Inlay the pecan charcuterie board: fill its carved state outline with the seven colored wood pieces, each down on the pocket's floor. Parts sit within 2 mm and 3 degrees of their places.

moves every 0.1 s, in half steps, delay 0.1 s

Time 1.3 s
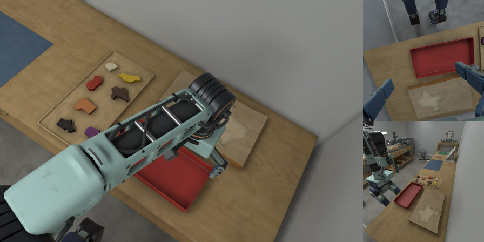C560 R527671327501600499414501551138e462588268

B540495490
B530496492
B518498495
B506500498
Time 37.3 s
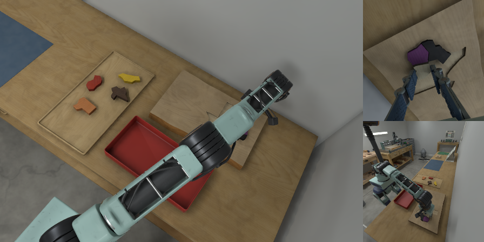C560 R580736390489599511436501423036e529648320

R507506502
R504506502
R501506502
R500502500
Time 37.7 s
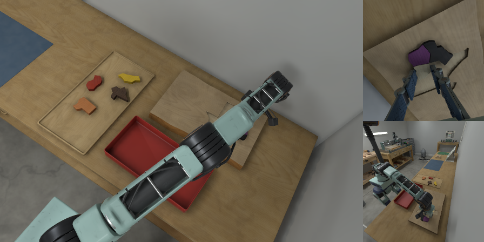C560 R581737390489599511436501423036e529650321

hold
hold
R500502500500500500515
R500502500500500500507
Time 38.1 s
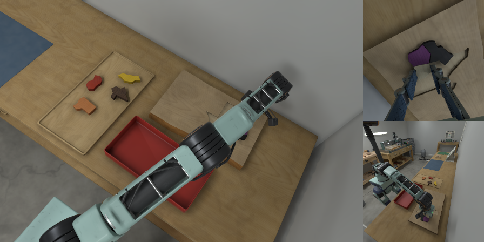C560 R581737390489599511436502423037e529649321

hold
hold
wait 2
R498480501
R492462503500500500510
